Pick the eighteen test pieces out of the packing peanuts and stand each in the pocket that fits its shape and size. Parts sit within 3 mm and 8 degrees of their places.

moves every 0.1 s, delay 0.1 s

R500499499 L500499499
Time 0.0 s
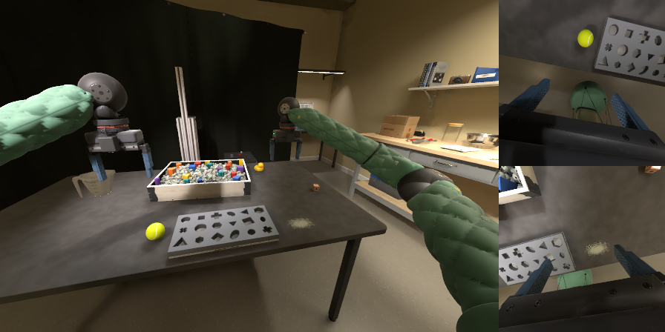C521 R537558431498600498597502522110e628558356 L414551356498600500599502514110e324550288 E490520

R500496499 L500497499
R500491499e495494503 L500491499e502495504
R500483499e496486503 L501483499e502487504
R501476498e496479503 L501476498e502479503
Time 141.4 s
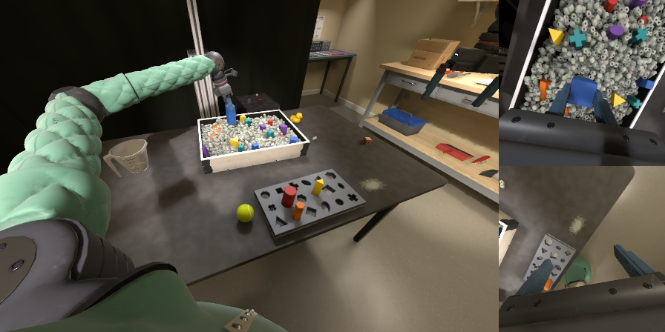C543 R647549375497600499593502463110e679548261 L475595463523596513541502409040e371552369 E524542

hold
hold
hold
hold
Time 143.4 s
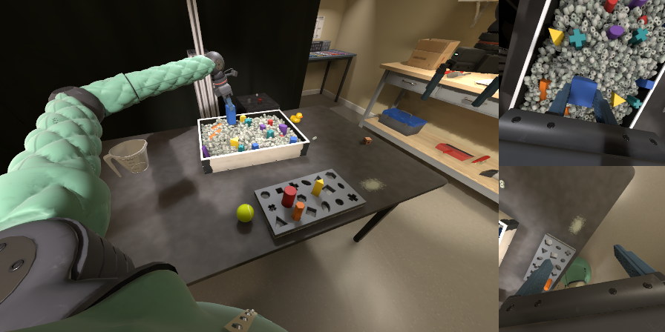C543 R647549375497600499593502463110e679548261 L475595463523596513541502409040e371552369 E524542

hold
hold
hold
hold
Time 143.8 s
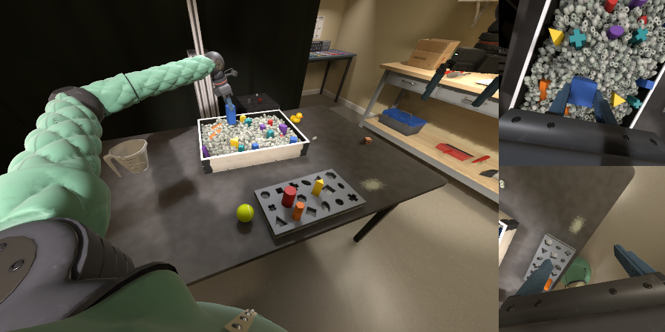C543 R647549375497600499593502463110e679548261 L475595463523596513541502409040e371552369 E524542

hold
hold
hold
hold
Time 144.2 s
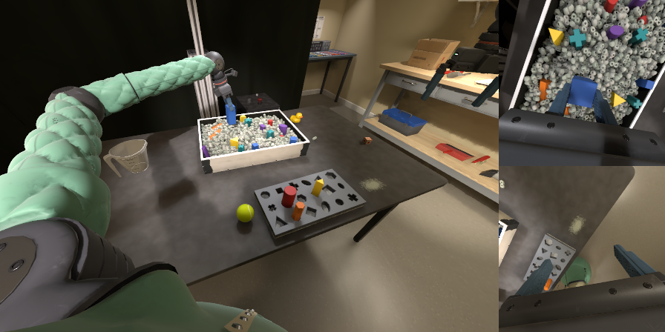C543 R647549375497600499593502463110e679548261 L475595463523596513541502409040e371552369 E524542

hold
hold
hold
hold
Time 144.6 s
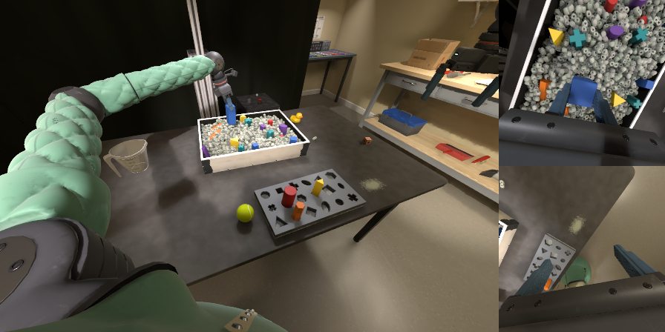C543 R647549375497600499593502463110e679548261 L475595463523596513541502409040e371552369 E524542

hold
hold
hold
hold
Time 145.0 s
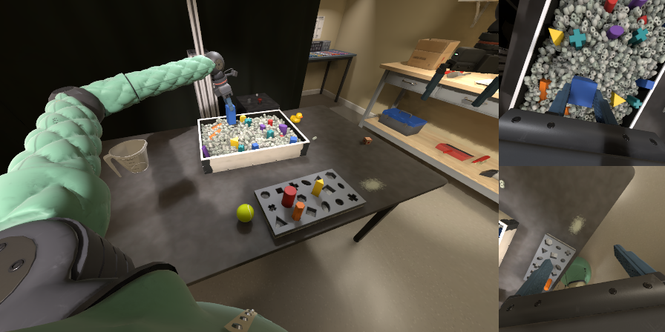C543 R647549375497600499593502463110e679548261 L475595463523596513541502409040e371552369 E524542

hold
hold
hold
hold
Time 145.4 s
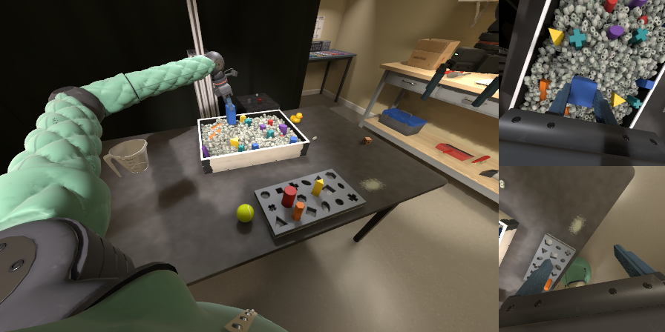C543 R647549375497600499593502463110e679548261 L475595463523596513541502409040e371552369 E524542

hold
hold
hold
hold
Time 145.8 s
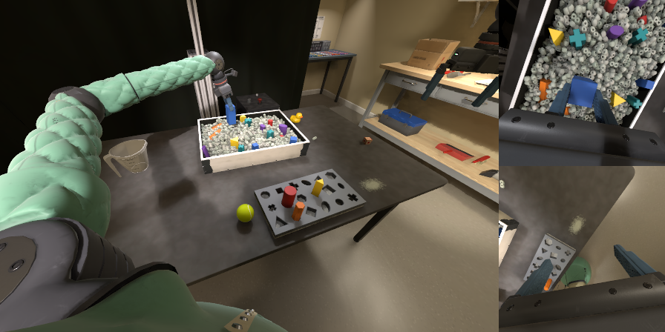C543 R647549375497600499593502463110e679548261 L475595463523596513541502409040e371552369 E524542

hold
L507498492
L514498485
L526497474
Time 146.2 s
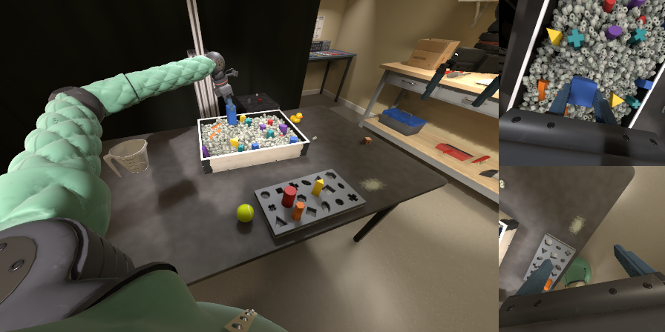C543 R647549375497600499593502463110e679548261 L476595461523596513541502409040e371552368 E524542

L535496466e514499509
L541497462500499500500e516497510
L542498461
L542499460500498500500
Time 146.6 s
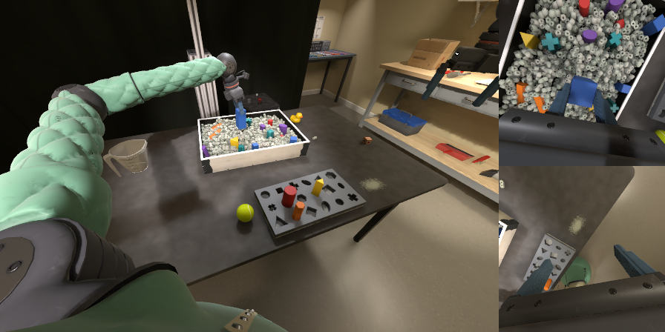C543 R647548375497600499593502463110e679548261 L491594448523596513542503409040e373551370 E524542

L543499459500498500500
L543500459500498500500e524500514
L542501460500498500500e525500514
L543501460501498500500e529498515
